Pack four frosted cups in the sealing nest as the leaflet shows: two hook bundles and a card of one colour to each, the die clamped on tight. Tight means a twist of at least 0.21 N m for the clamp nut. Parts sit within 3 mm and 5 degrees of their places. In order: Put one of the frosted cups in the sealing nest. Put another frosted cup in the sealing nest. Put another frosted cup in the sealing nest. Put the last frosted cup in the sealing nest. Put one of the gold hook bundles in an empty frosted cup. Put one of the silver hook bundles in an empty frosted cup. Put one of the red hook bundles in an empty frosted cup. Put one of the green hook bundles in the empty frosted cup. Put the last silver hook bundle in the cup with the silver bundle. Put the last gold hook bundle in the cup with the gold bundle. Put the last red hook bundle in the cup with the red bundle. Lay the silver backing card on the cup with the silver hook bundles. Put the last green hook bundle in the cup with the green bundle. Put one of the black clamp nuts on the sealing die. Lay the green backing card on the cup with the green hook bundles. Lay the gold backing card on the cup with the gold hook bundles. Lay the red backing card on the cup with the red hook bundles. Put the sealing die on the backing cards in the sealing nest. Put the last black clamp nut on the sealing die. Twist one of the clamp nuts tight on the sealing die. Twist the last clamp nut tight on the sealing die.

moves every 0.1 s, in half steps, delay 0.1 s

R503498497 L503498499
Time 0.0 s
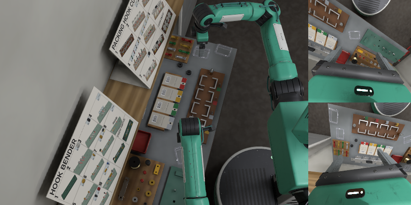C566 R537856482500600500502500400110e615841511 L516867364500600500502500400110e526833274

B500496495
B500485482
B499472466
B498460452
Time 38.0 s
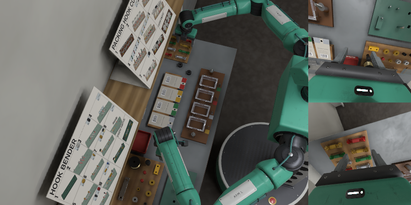C566 R526931534500600500592499461074e618867547 L492912372500600500468500405074e526849285

Re492496499
hold
hold
hold
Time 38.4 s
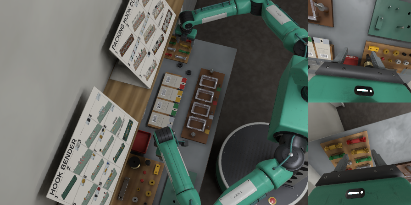C566 R526931534500600500592500461074e618866547 L492912371500600500468500405074e526849285

hold
R502504496500498500496
R502512496
R502518496
R503518499
hold
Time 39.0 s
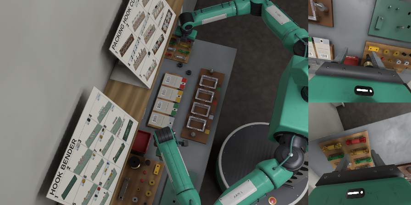C566 R526934534500600500592500462070e617867546 L492912371500600500468500405074e526849285

hold
R501498498
hold
R501498498500500500489
hold
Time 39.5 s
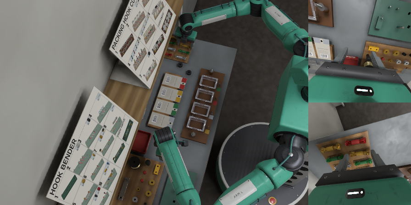C566 R526936534500600500592500462070e617868546 L492912371500600500468500405074e526849285

hold
hold
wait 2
R503480499
R508462493
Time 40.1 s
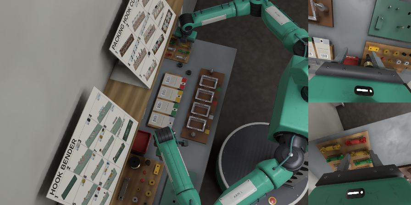C566 R526935534501600500592500462061e617868546 L492912372500600500468500405074e526849285

R521454468
R533454438
R531462417500498500500
R521470404
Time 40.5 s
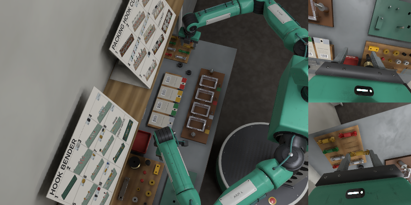C566 R530926524500600500592500462061e620865548 L492912372500600500468500405074e526849285

R515478399e476500491
R510480395500498500500
R509484394
R507490393498498499500
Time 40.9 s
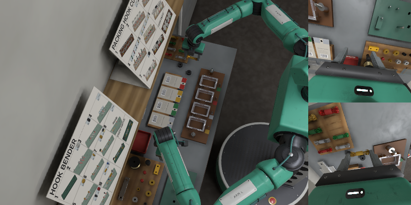C566 R533921502500600501593501463061e617865547 L492912371500600500468500405074e526849285

R503492392498498499500
R501494391
R499496392500498500500e436512462
R497496391500496500500
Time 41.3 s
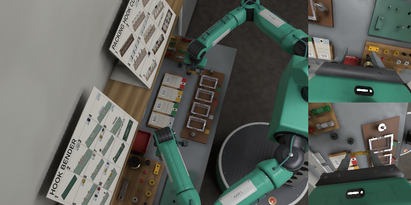C566 R534920479500600500593500464061e606869540 L492912371500600500468500405074e526849285

R499496392
R501498395
R501500397498498499500
R498502398
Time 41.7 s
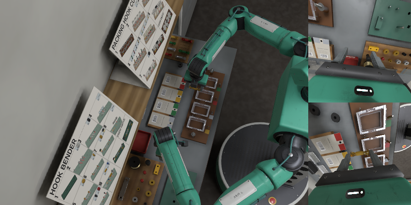C566 R533920458500600501594500465061e592872530 L492912371500600500468500405074e526849285

R497506400499498502500
R498508398
R497510395500498500500
R496512397e448510421
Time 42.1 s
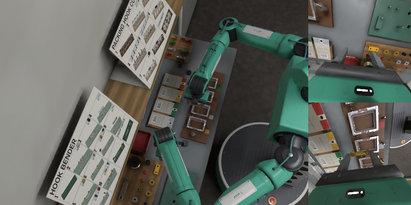C566 R533922432500600500594500467061e579876515 L492912371500600500468500405074e526849285

R498518407
R500522423497498501500
R502520448
R503514473
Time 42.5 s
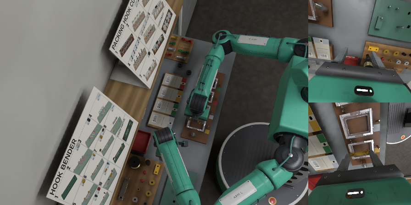C566 R532926415500600500595500468061e570879499 L492912371500600500468501405074e526849285

R505508489
R503504497
hold
hold
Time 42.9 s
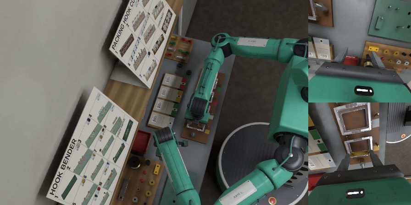C566 R532928411500600500595500468061e569881496 L492912371500600500468500405074e526849285

hold
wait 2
R504510502502500501500
R504520502
R504522502
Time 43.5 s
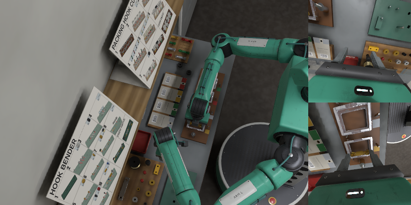C566 R532930411500600500595500468061e569881496 L492912371500600500468501405074e526849285

R503516503
R503508503
hold
hold
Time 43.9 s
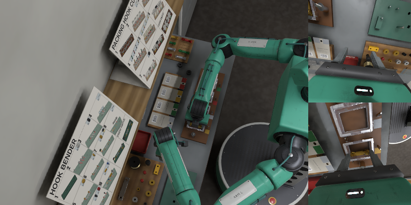C566 R532933411500600500595500468061e570883496 L492912371500600500468501405074e526849285

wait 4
R501500503
hold
hold
hold
R502498501500500500508
hold
hold
hold
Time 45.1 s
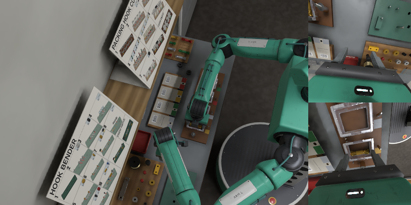C566 R532933411500600500595500468069e570883496 L492912371500600500468500405074e526849285

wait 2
R504496502500500500461
R504492502
R503492503
R500496504
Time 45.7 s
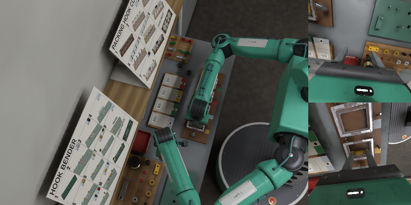C566 R532932411500600500595500468030e570883496 L492912371500600500468501405074e526849285

R500498504
R503500503
hold
hold
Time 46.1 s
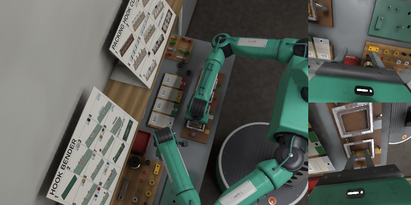C566 R532932412500600500595500468030e570882497 L492912371500600500468501405074e526849285

R502498501
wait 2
R502502501
R502506501
R504506502
R504504502
